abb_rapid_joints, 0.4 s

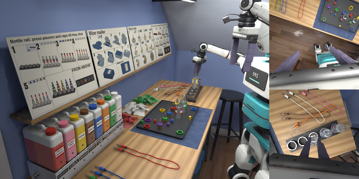R joints 100 107 -81 96 82 -101 42, 283 -654 1061, 10 -14 -98, -81 -58 0, 25. L joints 148 34 -98 88 -41 115 -118, 331 172 1338, 0 0 -100, 0 -100 0, 128. Torso joints 405. Base. Camera 782 1085 1548, 2 -94 -34, -100 -2 0
T_ROB_R: MoveAbsJ [99.7,106.6,-81.0,96.1,82.1,-100.9,41.6], vmax, fine, tool0;
T_ROB_R: g_MoveTo 24.7;
T_ROB_L: MoveAbsJ [148.2,34.3,-98.1,87.9,-40.6,115.1,-118.3], vmax, fine, tool0;
T_ROB_L: g_MoveTo 128.0;
Set_torso [405.1];
Set_base [0.0,0.0,0.0];

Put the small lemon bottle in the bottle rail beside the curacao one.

T_ROB_R: MoveAbsJ [98.0,107.9,-84.4,97.2,82.2,-95.9,42.2], vmax, fine, tool0;
T_ROB_R: g_MoveTo 13.2;
T_ROB_L: MoveAbsJ [148.2,34.4,-98.1,88.0,-40.6,115.1,-118.3], vmax, fine, tool0;
